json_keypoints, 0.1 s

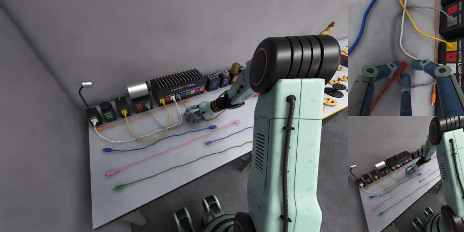R 489 -81 27, 44 60 -67, 90 -25 37, 21, tips 0 -18 147, 18 10 147, -15 9 146. Base. Camera 53 181 593, 62 -24 -75, -37 -93 0
{"arm": {"points": [436.3, -152.3, 107.7, 470.6, -75.5, 19.7, 507.7, -85.8, 34.9], "thumb": [0.0, -17.6, 146.6], "index": [18.2, 10.5, 146.8], "middle": [-15.2, 8.6, 146.3]}, "base": [0.0, 0.0, 0.000]}

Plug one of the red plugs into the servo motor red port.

{"arm": {"points": [433.0, -158.0, 105.1, 468.1, -79.7, 18.7, 504.7, -89.8, 34.2], "thumb": [0.0, -17.7, 146.3], "index": [18.0, 10.5, 146.8], "middle": [-15.2, 9.1, 146.3]}}
